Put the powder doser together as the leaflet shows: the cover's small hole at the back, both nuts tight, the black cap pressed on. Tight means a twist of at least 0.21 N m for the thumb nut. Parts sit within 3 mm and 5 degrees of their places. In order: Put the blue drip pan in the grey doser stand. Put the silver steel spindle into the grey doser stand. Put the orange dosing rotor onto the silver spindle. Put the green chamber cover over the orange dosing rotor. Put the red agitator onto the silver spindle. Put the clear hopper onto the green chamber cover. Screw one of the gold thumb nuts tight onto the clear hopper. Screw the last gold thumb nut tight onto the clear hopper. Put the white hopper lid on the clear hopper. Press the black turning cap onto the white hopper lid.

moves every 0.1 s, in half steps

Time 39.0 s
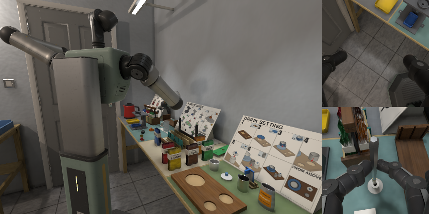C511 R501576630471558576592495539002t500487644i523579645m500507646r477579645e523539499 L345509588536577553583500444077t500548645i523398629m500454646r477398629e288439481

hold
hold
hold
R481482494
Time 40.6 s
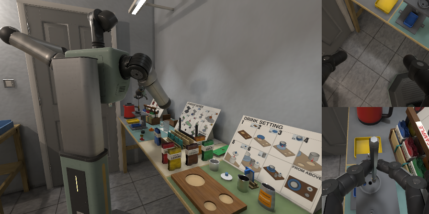C511 R442548623472559575592493539002t500487644i523579645m500507646r477579645e504541513 L345509588536577553583500444077t500548645i523398629m500454646r477398629e288439481

R485530493e498510491
R505520496
R505506496
hold
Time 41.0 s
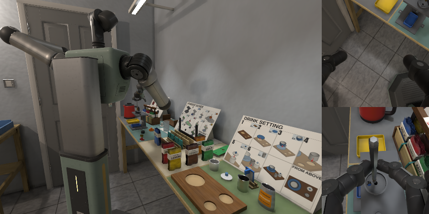C511 R440552622472559575592494539002t500487644i523579645m500507646r477579645e504542511 L346509588536577553583500444077t500548645i523398629m500454646r477398629e288439481

hold
hold
hold
R504510499
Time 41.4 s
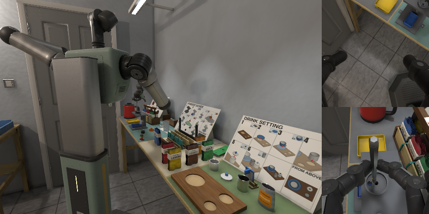C511 R440552622472559575592493539002t500487644i523579645m500507646r477579645e504542511 L345509588536577553583500444077t500548645i523398629m500454646r477398629e288439481

R506522501
R506526498
R506524498
R504520499
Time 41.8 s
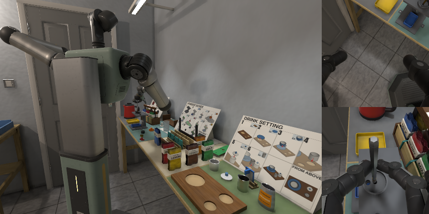C511 R441558623472559575592493540002t500487644i523579645m500507646r477579645e505544509 L345509588536577553583500444077t500548645i523398629m500454646r477398629e288439481

R502514499
R502510496
R502510496
hold
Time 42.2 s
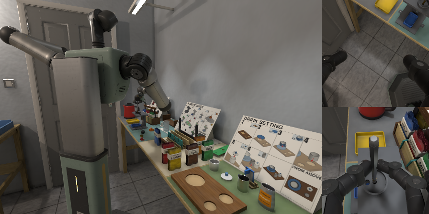C511 R441559623472559576592494539002t500487644i523579645m500507646r477579645e505544508 L345509588536577553583500444077t500548645i523398629m500454646r477398629e288439481

hold
hold
R500504497
R502498496
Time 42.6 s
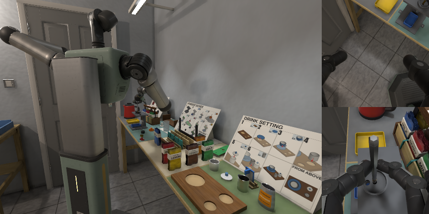C511 R441559623472559576592494539002t500488644i523579645m500507646r477579645e505544508 L345509588536577553583500444077t500548645i523398629m500454646r477398629e288439481

R502494496500500500500
R500490497
R500490497
hold
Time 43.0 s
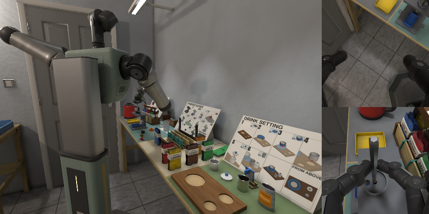C511 R441558623472559576592494539002t500487644i523579645m500507646r477579645e505544509 L345509588536577553583500444077t500548645i523398629m500454646r477398629e288439481

hold
hold
R502500499
R502504499
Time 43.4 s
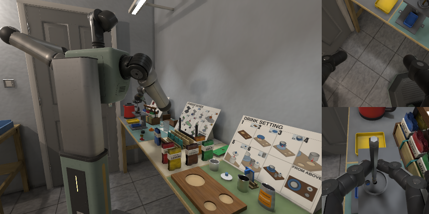C511 R441558623472559576592494539002t500487644i523579645m500507646r477579645e505544509 L345509588536577553583500444077t500548645i523398629m500454646r477398629e288439481

R502506499
R503506498
R502506496
R500508497e506496501
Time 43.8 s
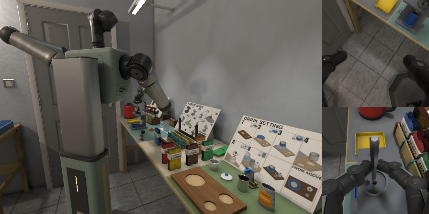C511 R441559623471558576592494539002t500487644i523579645m500507646r477579645e505545508 L345509588536577553583500444077t500548645i523398629m500454646r477398629e288439481

R502508499
hold
R503508498499500498500
hold
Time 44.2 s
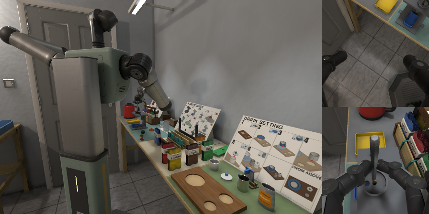C511 R441559624472558576592493539002t500488644i523579645m500507646r477579645e506544509 L345509588536577553583500444077t500548645i523398629m500454646r477398629e288439481

hold
R500502497500500500500
R500498497
R500494497
R500490497501500502500
R500490497
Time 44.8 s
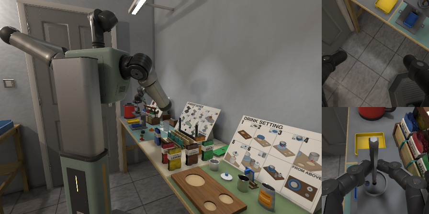C511 R441558624471558576592493539002t500487644i523579645m500507646r477579645e505544509 L345509588536577553583500444077t500548645i523398629m500454646r477398629e288439481

hold
hold
hold
R504502495499500498500
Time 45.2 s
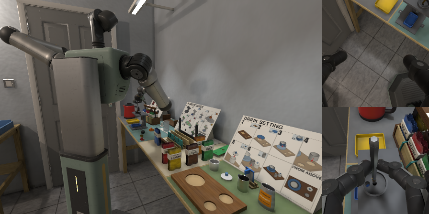C511 R441558623471558576592494539002t500487644i523579645m500507646r477579645e506544509 L345509588536577553583500444077t500548645i523398629m500454646r477398629e288439481

R504508492499498498500
R504510492499498498500
R502510493
hold
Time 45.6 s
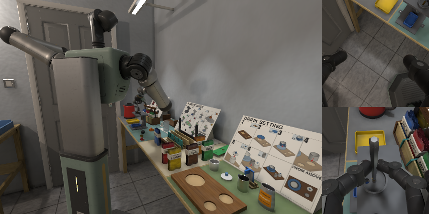C511 R441560623471559576591493540002t500487644i523579645m500507646r477579645e506544508 L345509588536577553583500444077t500548645i523398629m500454646r477398629e288439481

hold
hold
R502500499
R502502499
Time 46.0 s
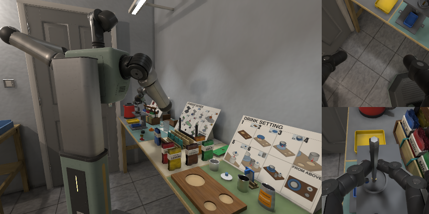C511 R441561623471559575591493540002t500487644i523579645m500507646r477579645e506545508 L345509588536577553583500444077t500548645i523398629m500454646r477398629e288439481

R500502497
hold
hold
hold
R502502496
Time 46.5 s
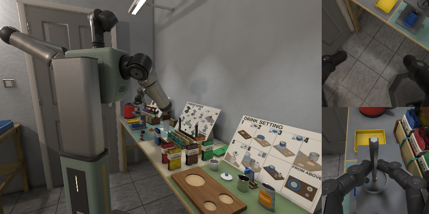C511 R441561623471559576591493540002t500487644i523579645m500507646r477579645e506545507 L345509588536577553583500444077t500548645i523398629m500454646r477398629e288439481

R502506496
hold
hold
hold
R502508499
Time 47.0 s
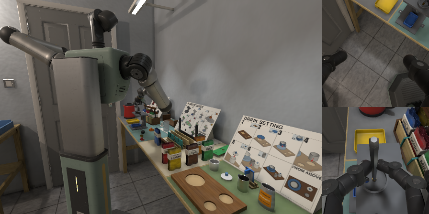C511 R441562623471559576591493540002t500487644i523579645m500507646r477579645e506545507 L345509588536577553583500444077t500548645i523398629m500454646r477398629e288439481

R502518499
R502524499
R500522497
R500512497
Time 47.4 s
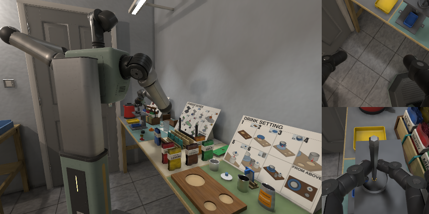C511 R441567623471559576591493540002t500487644i523579645m500507646r477579645e506546506 L345509588536577553583500444077t500548645i523398629m500454646r477398629e288439481

hold
hold
hold
Rt500506498m500489495
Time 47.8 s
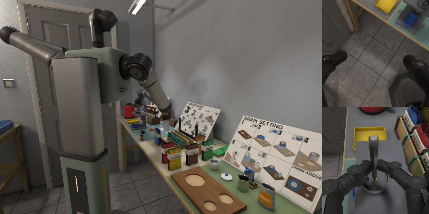C511 R441567623471558576591493540002t500488644i523579645m500507646r477579645e506546506 L345509588536577553583500444077t500548645i523398629m500454646r477398629e288439481

Rt500499500m500499500
Rm500501500
Rt500499500
Rt500499500m500500499
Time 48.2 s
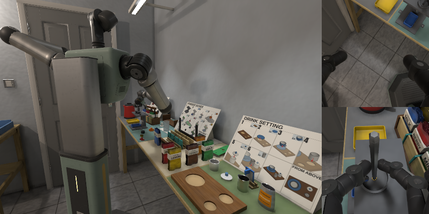C511 R441568623471559576591493540006t500486644i523579645m500510647r477579645e506546506 L345509588536577553583500444077t500548645i523398629m500454646r477398629e288439481

Rt500499500m500501500
Rt500495500i500502499m500505500r500502499
Rt500489500i500512493m500513500r500512493
Rt500487501i500517490m500514500r500517490
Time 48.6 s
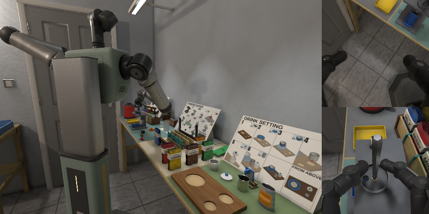C511 R441568623471559576591493540020t500479644i523585642m500517646r477585642e506546506 L345509588536577553583500444077t500548645i523398629m500454646r477398629e288439481

Rt500489501i500517489m500512500r500517489
Ri500512491r500512491
Rt500498500i500508494r500508493
hold
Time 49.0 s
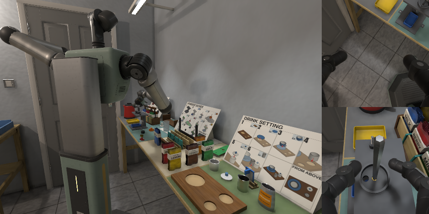C511 R441568623471559576591493540037t500472645i523601631m500526646r477600631e506546506 L345509588536577553583500444077t500548645i523398629m500454646r477398629e288439481

Ri500503497r500503497
R504492489
R511482472i500503497e519500489
R516466458i500503498
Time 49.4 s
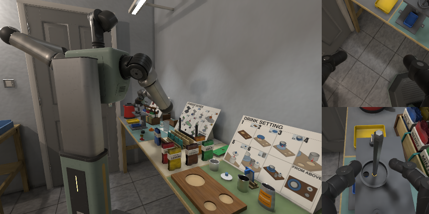C511 R442565619472559576591493540037t500472645i523600632m500526646r477602629e508547504 L345510588536577553583500444077t500548645i523398629m500454646r477398629e288439481

R517448455
R515434457
R513424461
R511438472i500501499
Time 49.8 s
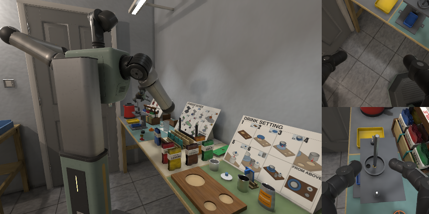C511 R446551611471558576591493540037t500472645i523602630m500526646r477602629e510546503 L345509588536577553583500444077t500548645i523398629m500454646r477398629e288439481

R505470486e490498510
hold
R500498497
hold
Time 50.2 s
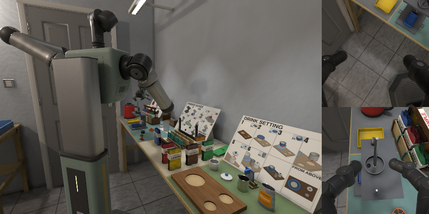C511 R446549610471559576591493540037t500472645i523603629m500526646r477602629e509546504 L345509588536577553583500444077t500548645i523398629m500454646r477398629e288439481

R511504492500504500500t500501500m500498500
R527518485497510500500t500505499i500497502m500493498r500499502e491522477
R548538477496520501500t500501500i500500501m500498500r500501500e484542455
R563560468494526499500i500501499m500501500e487552432
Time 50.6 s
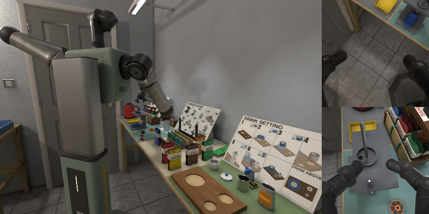C511 R454556607479561577595494530031t500474644i523601630m500523646r477603629e508551498 L345510588536577553583500444077t500548645i523398629m500454646r477398629e288439481

R571578465494528499500m500503501e513540423
R568586467493528500500e537518428
R560592470493526500500e546502438
R551602475496522501500e547494446
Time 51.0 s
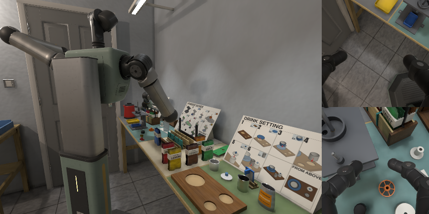C511 R468576600494565575599495511034t500474645i523602629m500525646r477602630e513556483 L345509588536577553583500444077t500548645i523398629m500454646r477398629e288439481

R542606479498518501500e538494457
R537606483498516501500e525496469
R531594485498512501500e512498479
R523576488500510500500e503500488
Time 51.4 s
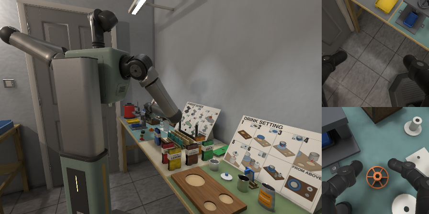C511 R475598597502567574600496501034t500474645i523602629m500525646r477602630e519555475 L345509588536577553583500444077t500548645i523398629m500454646r477398629e288439481

R514544492500506500500
R506518495
hold
hold
hold
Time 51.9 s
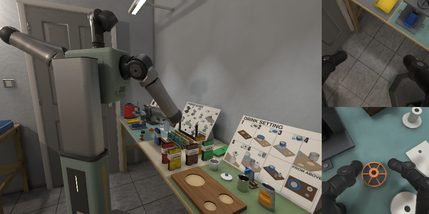C511 R476602597503567574600496499034t500474645i523602629m500525646r477602630e519556475 L345509588536577553583500444077t500548645i523398629m500454646r477398629e288439481

R498522497
R495546496
R495550496
R499538498e494504505
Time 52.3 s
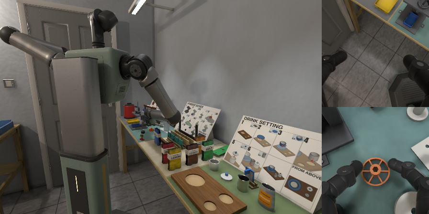C511 R475610597503567574600496499034t500474645i523602629m500525646r477602630e517557475 L345509588536577553583500444077t500548645i523398629m500454646r477398629e288439481

R500532497e496502505
R502526496e495502504
R502516496
hold
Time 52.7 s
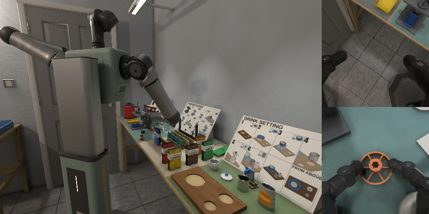C511 R475616596503567574600496499034t500474645i523602629m500525646r477602630e516557475 L345509588536577553583500444077t500548645i523398629m500454646r477398629e288439481

hold
hold
R502500499t500503500m500497500
Rt500506500m500494500
Rt500509500m500490500
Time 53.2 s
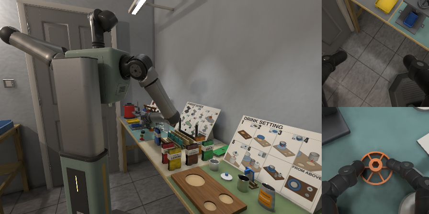C511 R476616597503567574600496499027t500477645i523602629m500521646r477602630e516557475 L345509588536577553583500444077t500548645i523398629m500454646r477398629e288439481

Rt500506500m500495500
Rt500504499i500499501m500494498r500499500
Rt500506498i500495504m500490496r500497503
Rt500504498i500494505m500493497r500494505
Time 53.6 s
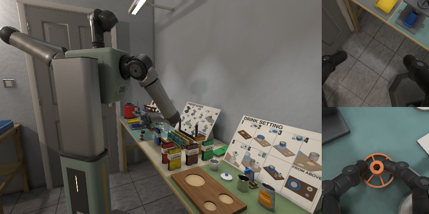C511 R476616597503567574600496499017t500480645i523600631m500515645r477599633e516557475 L345509588536577553583500444077t500548645i523398629m500454646r477398629e288439481

Rt500505498i500494505m500493498r500494505
Rt500506498i500494505r500494505
Ri500493505m500493498r500494504
Ri500493504
